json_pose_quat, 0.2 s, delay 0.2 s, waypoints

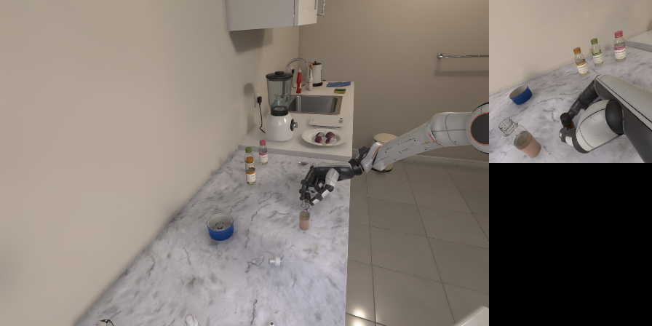R 654 88 45, -26 77 -59, 95 32 0, 6, tips 21 47 177, 22 87 178, 10 62 92, -14 58 81, -31 59 74. Camera 72 555 612, 81 -32 -49, -40 -92 -7
{"arm": {"position": [0.654, 0.088, 0.045], "rotation": [0.369, -0.519, -0.723, -0.267], "gripper": 0.006, "thumb": [0.021, 0.047, 0.177], "index": [0.022, 0.087, 0.178], "middle": [0.010, 0.062, 0.092], "ring": [-0.014, 0.058, 0.081], "little": [-0.031, 0.059, 0.074]}}

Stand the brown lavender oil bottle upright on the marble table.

{"arm": {"position": [0.656, 0.104, 0.067], "rotation": [0.367, -0.520, -0.725, -0.262], "gripper": 0.000, "thumb": [0.022, 0.060, 0.173], "index": [0.024, 0.076, 0.174], "middle": [0.010, 0.065, 0.089], "ring": [-0.015, 0.060, 0.080], "little": [-0.030, 0.059, 0.073]}}
